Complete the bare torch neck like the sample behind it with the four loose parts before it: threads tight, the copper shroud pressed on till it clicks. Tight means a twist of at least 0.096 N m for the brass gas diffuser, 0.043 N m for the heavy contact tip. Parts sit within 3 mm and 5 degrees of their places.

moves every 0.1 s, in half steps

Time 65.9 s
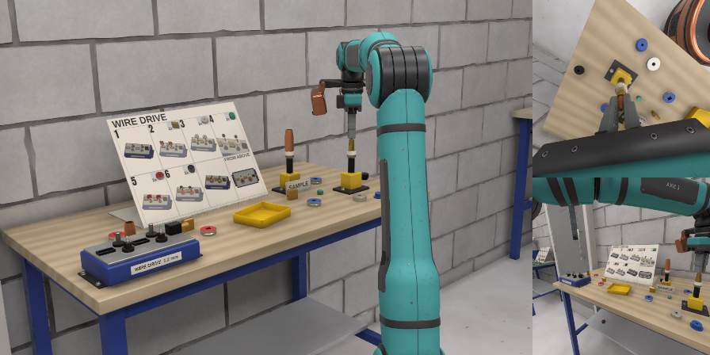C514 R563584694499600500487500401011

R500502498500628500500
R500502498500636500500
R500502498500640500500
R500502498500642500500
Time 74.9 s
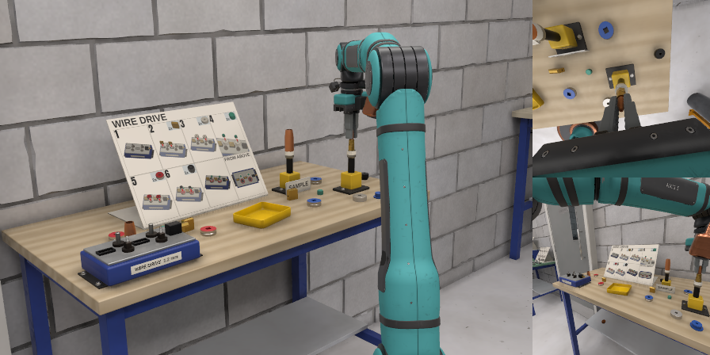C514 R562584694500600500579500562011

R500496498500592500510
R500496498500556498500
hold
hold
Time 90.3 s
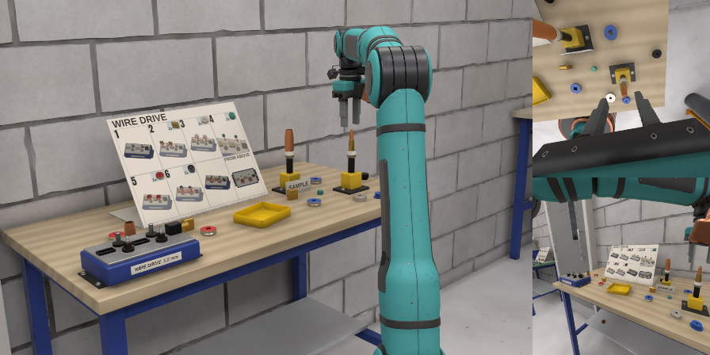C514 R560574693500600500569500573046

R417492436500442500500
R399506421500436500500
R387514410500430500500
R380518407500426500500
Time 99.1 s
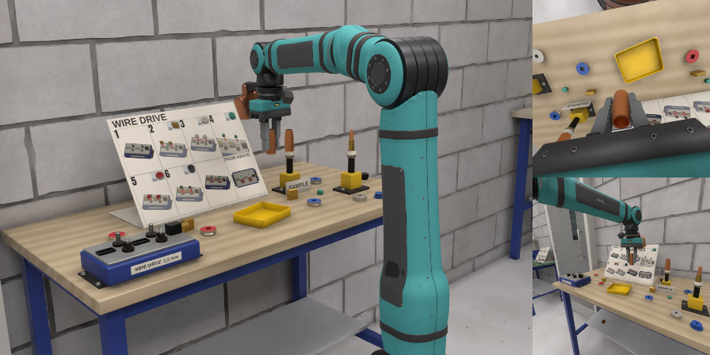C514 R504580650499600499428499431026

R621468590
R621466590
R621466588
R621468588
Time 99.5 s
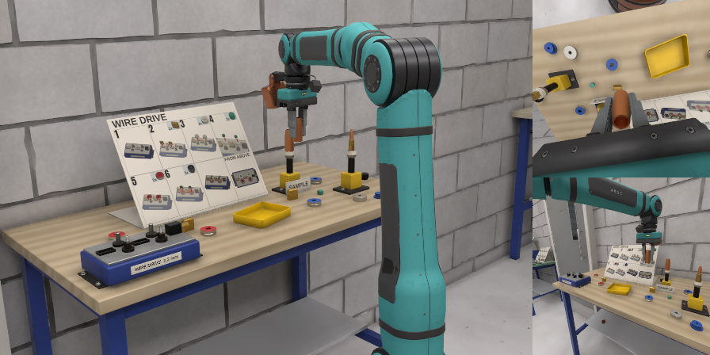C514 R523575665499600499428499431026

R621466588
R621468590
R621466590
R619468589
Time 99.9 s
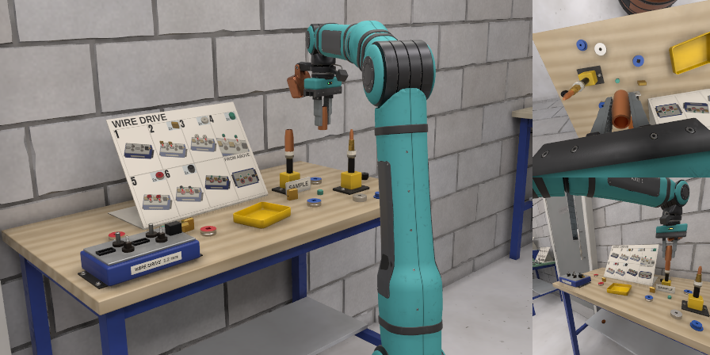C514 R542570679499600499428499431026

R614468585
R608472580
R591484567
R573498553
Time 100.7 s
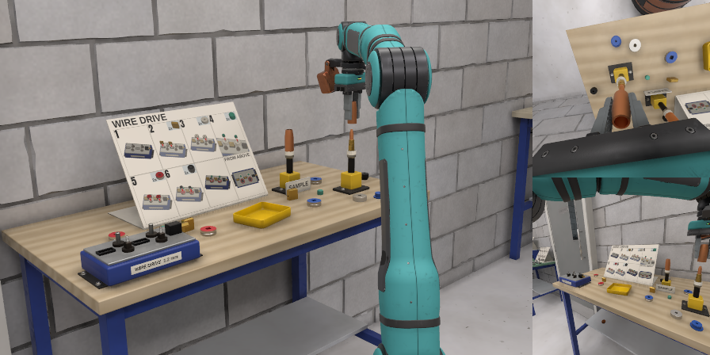C514 R563571695500600499428499431026

hold
hold
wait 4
R495496497
hold
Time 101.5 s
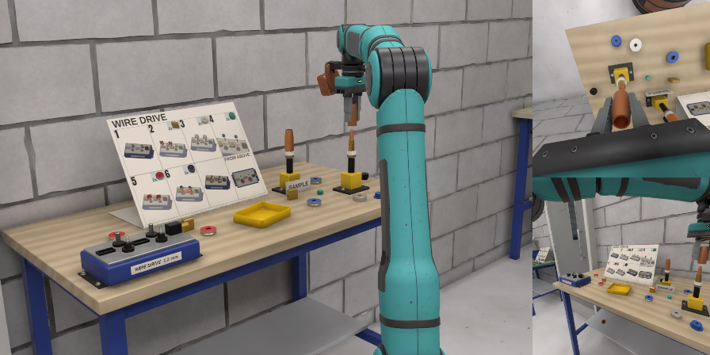C514 R563572695500600500428499431026

hold
hold
R499496496
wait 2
R499514496
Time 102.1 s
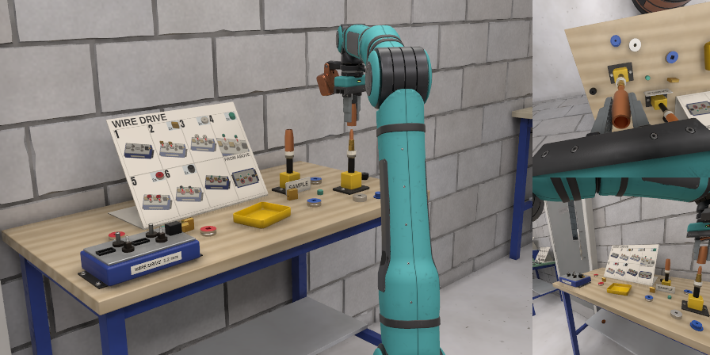C514 R563572694500600500428499431026

R499534496
R499554496
R499564496
R499560496
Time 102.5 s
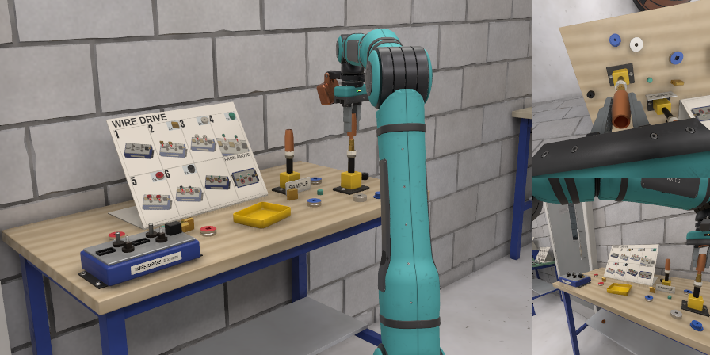C514 R563580694500600499428499431026

R499554496
R499538496
R499524496
R499512496
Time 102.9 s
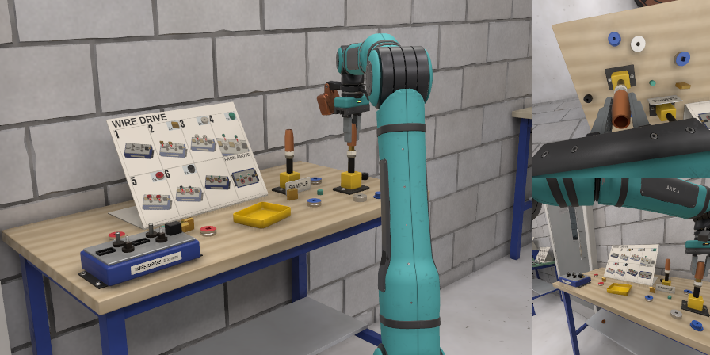C514 R563587694500600500428499431026

hold
hold
hold
R498502500
R498502502
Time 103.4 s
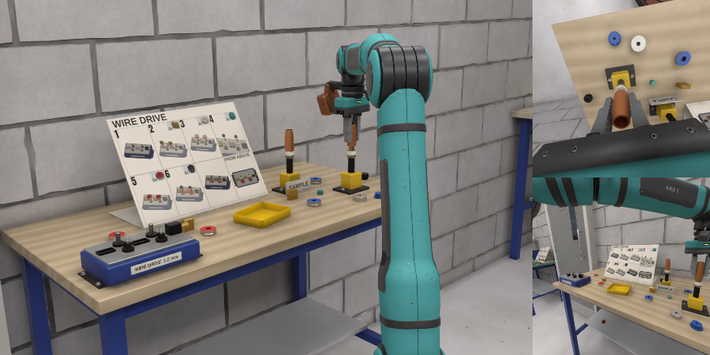C514 R563587694500600500428500431026

hold
hold
hold
R499496496
hold
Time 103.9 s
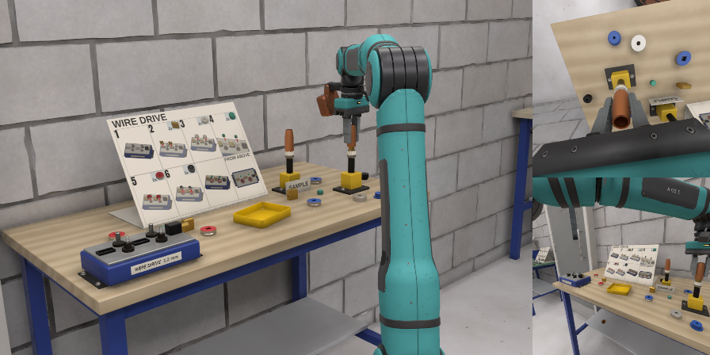C514 R562587694499600499428499431026

hold
hold
R500498498
R500502498
R500506498
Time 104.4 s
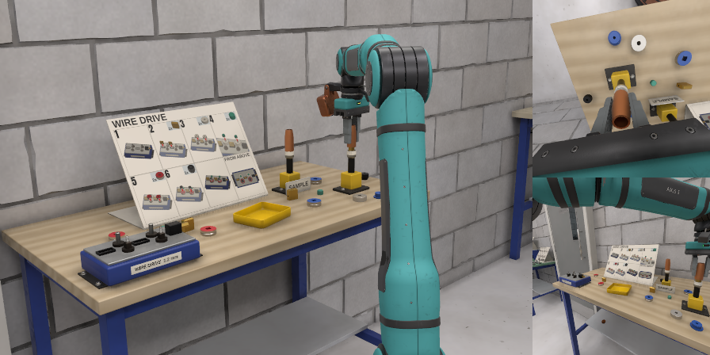C514 R563588694500600500428499431026

R499510496
R497510496
R497510496
R498510498
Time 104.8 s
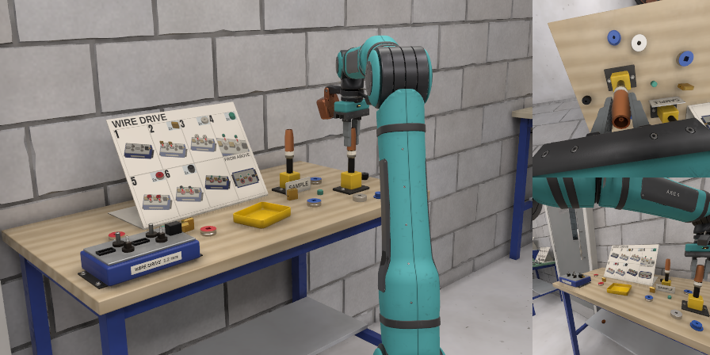C514 R562590694500600500428499431026

R500510498
R500512498
R500516498
R500518498500500500500
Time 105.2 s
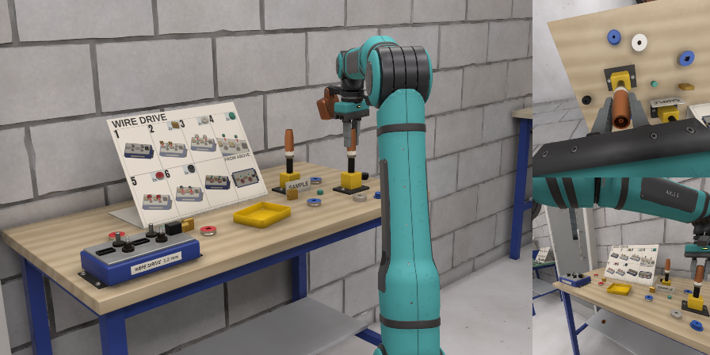C514 R562590694499600500428500431026

hold
hold
R500498498500500500500
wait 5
R500496498
hold
hold
hold
hold
R500496498500500500512
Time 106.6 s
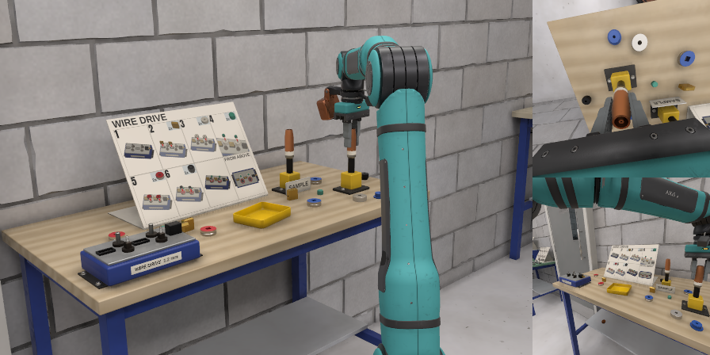C514 R563590694499600500428500430026

hold
hold
hold
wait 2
R498482498502500500508
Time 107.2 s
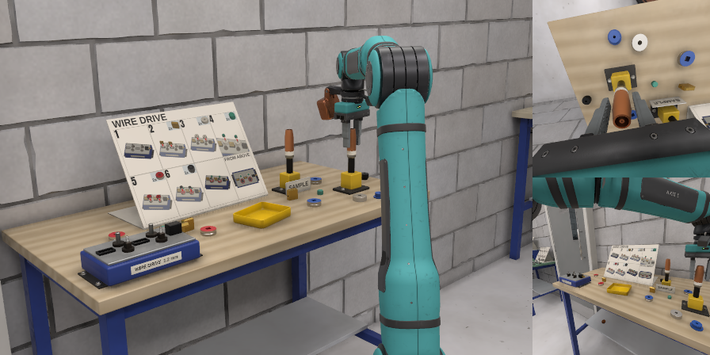C514 R563590694499600500428500431038

R498462498
R498434498
R499412496500500500500
R500404488
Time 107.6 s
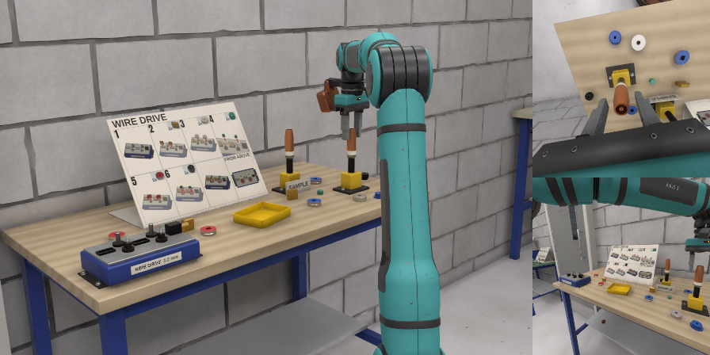C514 R562583694499600501428500430046

R501406478
R499424456
R500446435
R501464427
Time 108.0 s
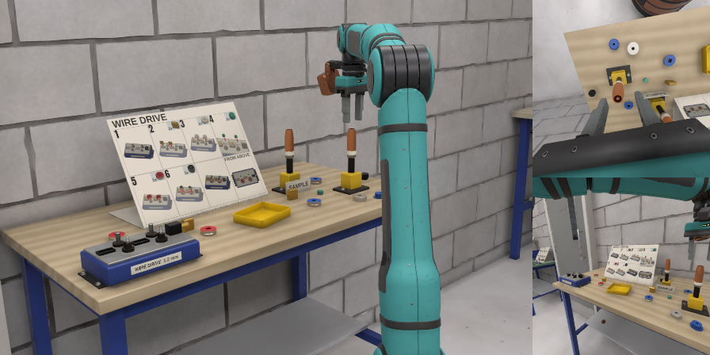C514 R563570690499600501428500430046

R502476433
R500486449
R498490464
R499494478
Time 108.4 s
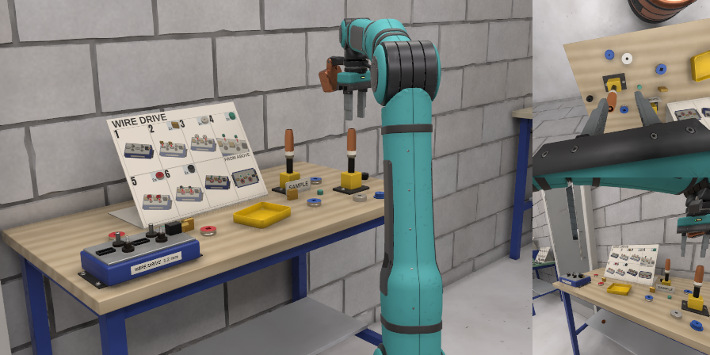C514 R563568681499600501428500430046

hold
hold
R499498496
hold
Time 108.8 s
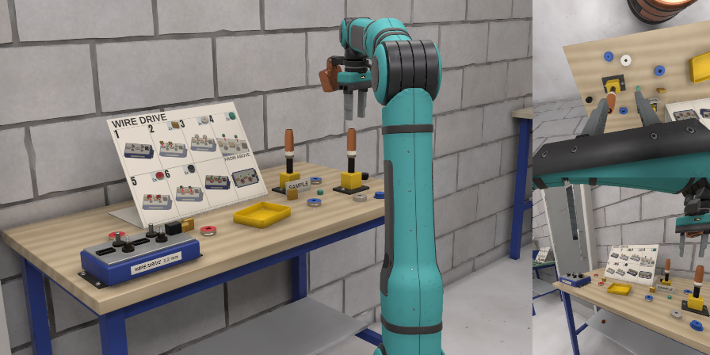C514 R563568680499600500428500430046

hold
hold
hold
hold
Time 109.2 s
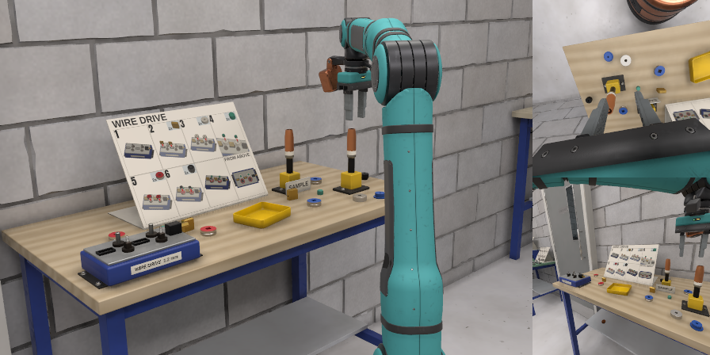C514 R563568679499600500428500431046

hold
hold
hold
hold
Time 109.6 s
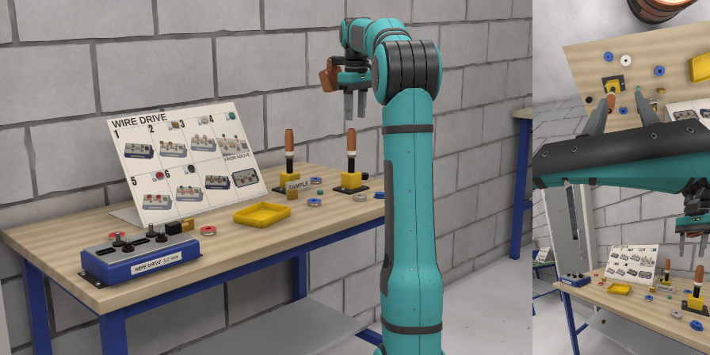C514 R563568679499600500428500431046

done
